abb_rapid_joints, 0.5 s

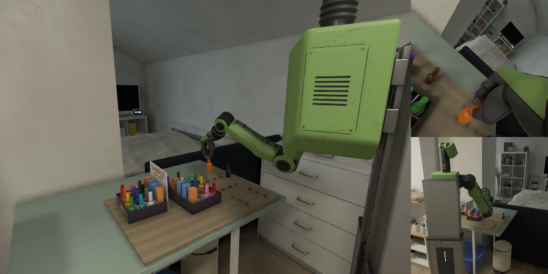R joints 13 24 111 -87 23, 531 -340 986, 4 -17 -98, 91 -39 10, 6, tips 15 36 124, 24 56 125, 6 57 125, -10 42 56. Torso joints 794. Base. Camera 41 558 1310, 48 -85 -22, -87 -49 0
MoveAbsJ [13.1,24.1,111.0,-87.4,23.1], vmax, fine, tool0;
g_MoveTo 5.9;
Set_thumb [15.3,35.7,124.0];
Set_index [23.7,55.9,125.0];
Set_middle [5.9,57.2,125.2];
Set_ring [-9.9,42.4,56.0];
Set_torso [793.8];
Set_base [0.0,0.0,0.0];

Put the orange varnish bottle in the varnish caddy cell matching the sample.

MoveAbsJ [5.0,13.8,125.8,-91.9,18.1], vmax, fine, tool0;
g_MoveTo 0.0;
Set_thumb [16.2,44.9,121.2];
Set_index [22.7,51.8,123.6];
Set_middle [5.6,52.3,122.9];
Set_ring [-9.9,42.1,55.9];
